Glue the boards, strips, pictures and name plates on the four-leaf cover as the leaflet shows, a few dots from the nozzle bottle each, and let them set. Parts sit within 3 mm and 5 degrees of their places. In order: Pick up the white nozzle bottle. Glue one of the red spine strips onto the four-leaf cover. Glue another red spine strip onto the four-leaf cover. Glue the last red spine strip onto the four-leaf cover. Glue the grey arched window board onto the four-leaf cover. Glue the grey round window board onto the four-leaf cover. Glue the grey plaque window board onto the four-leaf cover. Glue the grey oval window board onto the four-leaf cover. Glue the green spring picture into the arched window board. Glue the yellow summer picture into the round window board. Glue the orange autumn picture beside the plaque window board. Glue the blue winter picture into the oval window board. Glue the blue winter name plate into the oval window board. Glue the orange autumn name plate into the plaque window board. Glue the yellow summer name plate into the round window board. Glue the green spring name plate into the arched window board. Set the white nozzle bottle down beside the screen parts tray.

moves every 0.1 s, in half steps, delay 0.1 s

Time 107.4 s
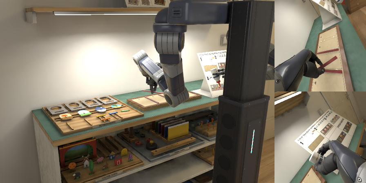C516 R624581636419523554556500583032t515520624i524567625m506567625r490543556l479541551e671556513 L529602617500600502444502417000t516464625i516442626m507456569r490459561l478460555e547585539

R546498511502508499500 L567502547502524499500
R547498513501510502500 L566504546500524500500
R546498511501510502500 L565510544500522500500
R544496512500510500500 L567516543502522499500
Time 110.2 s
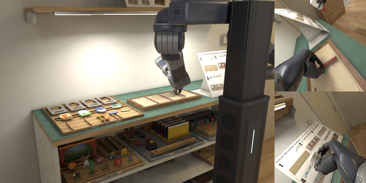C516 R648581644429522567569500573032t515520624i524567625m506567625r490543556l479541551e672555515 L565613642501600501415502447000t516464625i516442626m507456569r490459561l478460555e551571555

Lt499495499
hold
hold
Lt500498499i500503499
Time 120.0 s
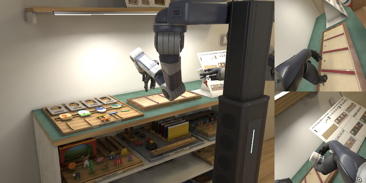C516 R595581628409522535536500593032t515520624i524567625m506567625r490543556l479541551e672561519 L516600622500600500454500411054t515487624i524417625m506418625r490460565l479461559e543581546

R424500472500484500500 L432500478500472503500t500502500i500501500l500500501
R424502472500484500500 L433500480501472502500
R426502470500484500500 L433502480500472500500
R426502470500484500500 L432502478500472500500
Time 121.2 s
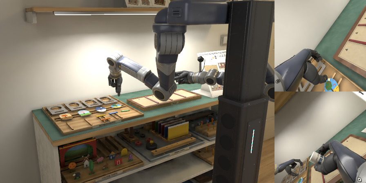C516 R545583610402522502502500600032t515520624i524567625m506567625r490543556l479541551e659583541 L471602609500600499516499401055t515489624i524418625m507418625r490460566l479461560e533580548

R427502472500484500500 L435502479500472500500
R424502472500486500500 L435502479501472502500e482488513
R424502472500486500500t500510499i499495499m500496499 L436502478501474502500
R429508471502486499500 L437508479498476501500
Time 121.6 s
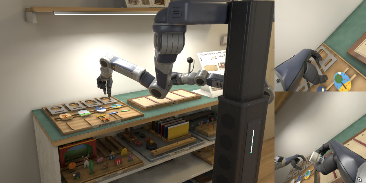C516 R530583604403522492492500600032t515520624i524567625m506567625r490543556l479541551e652588547 L458603606500600500534500406055t515489624i524418625m507418625r490460566l479461560e530579550

R435518469500486500500 L439516478498476501500
R446528468500490500500 L447520482501480502500
R457532469500492500500 L458524484501486502500
R469528478 L469522485500492500500
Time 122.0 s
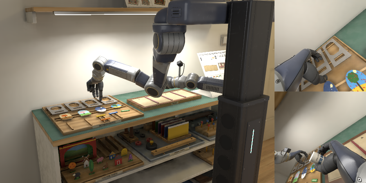C516 R515589597404522482482500598032t515520625i524567625m506568625r490543556l479541551e641593552 L444608601500600499550499413055t515489624i524418625m507418625r490460566l479461560e523577551

R481520484500496500500 L480516490500494500500
R491510492 L489506496
hold
hold
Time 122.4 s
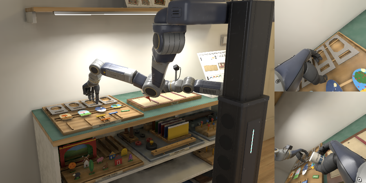C516 R512592595404522481480500598032t514520625i524567625m506568625r490543556l479541551e639593552 L441610600501600499552499415055t515489624i524418625m507418625r490460566l479461560e522577551

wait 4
L503498500
R504500499
Rt502510498 L504498499
hold
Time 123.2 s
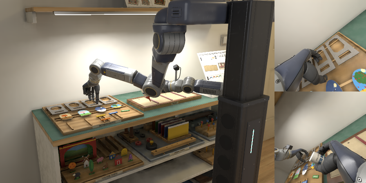C516 R513592595404522481480500598032t514520625i524567625m506568625r490543556l479541551e639593552 L441610600501600499552499415055t515489624i524418625m507418625r490460566l479461560e522577551

hold
hold
L500502500
L498506501
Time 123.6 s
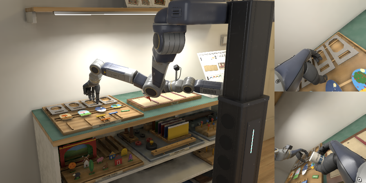C516 R513592595404522481480500598032t515520625i524567625m506568625r490543556l479541551e639593552 L442610600501600499552499415055t515489624i524418625m507418625r490460566l479461560e522577551

L497510502
L498514501
L500516500
L502516499
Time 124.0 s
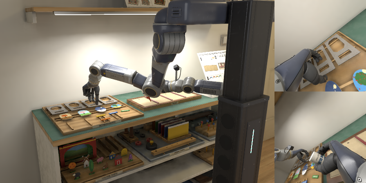C516 R513592595404522481480500598032t515520625i524567625m506568625r490543556l479541551e639593552 L441613601501600499552499415055t515489624i524418625m507418625r490460566l479461560e522578550

L502512499
L502508499
hold
hold
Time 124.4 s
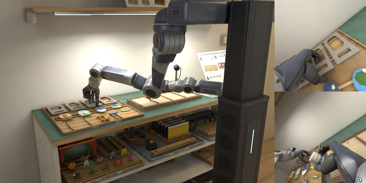C516 R513592595404522481480500598032t515520625i524567625m506568625r490543556l479541551e639593552 L441616601501600499552499415055t515489624i524418625m507418625r490460566l479461560e522578550

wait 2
L502500499
hold
L500502497
hold
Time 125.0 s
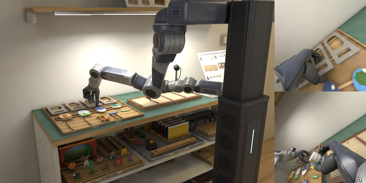C516 R513592595404522481480500598032t515520625i524567625m506568625r490543556l479541551e639593552 L441616601501600499552499415055t515489624i524418625m507418625r490460566l479461560e522578550

L502500499
L502500499e504496505
L502502499
hold
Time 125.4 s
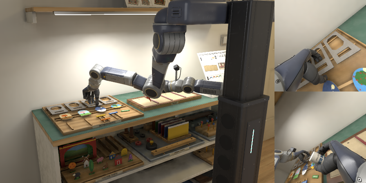C516 R513592595404522481480500598032t515520625i524567625m506568625r490543556l479541551e639593552 L441617601501600499552499415055t515489624i524418625m507418625r490460566l479461560e522578550

hold
hold
R500502497
R500506497
R500510497
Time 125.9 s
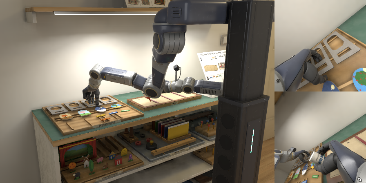C516 R513593595404522481480500598032t515520625i524567625m506568625r490543556l479541551e639593552 L441617601501600499552499415055t515489624i524418625m507418625r490460566l479461560e522578550

R501512494
R501510494
R500508497
hold
